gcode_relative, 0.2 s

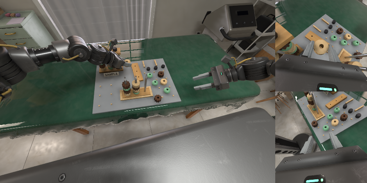R 357 -391 174, 33 69 -65, 90 -43 1, 54. L 617 -71 157, 32 -69 -65, -91 -42 0, 45. Camera 118 -17 596, 52 -13 -84, -24 -97 0

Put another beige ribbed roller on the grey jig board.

T2 G91 G1 X9.0 Y-2.0 Z-34.8 A0.1 B0.1 C0.6 S42.7
